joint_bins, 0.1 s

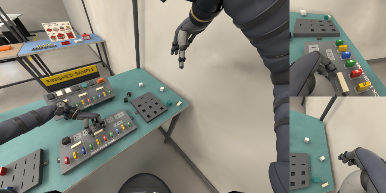R joints 105 33 -60 106 -104 111 -115, 493 -124 399, 0 0 -100, 100 0 0, 96, tips 15 -12 123, 21 106 124, 4 106 125, -13 107 122, -28 104 102. L joints 49 73 -71 98 136 -66 -38, 371 253 45, -58 -42 -70, -57 82 -1, 26, tips 17 -17 125, 14 -71 125, 6 -45 63, -10 -43 56, -22 -42 51. Torso joints 689. Base. Head 0 45. Camera 130 -1 554, 71 0 -71, 0 -100 0

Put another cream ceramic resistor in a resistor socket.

128 128 128 128 128 128 128 255 128 128 128 128 128 128 128 128 128 128 128 128 128 128 128 127 128 128 127 128 128 127 29 128 128 128 128 128 128 128 128 128 128 128 128 128 128 128 128 128 128 128 128 128
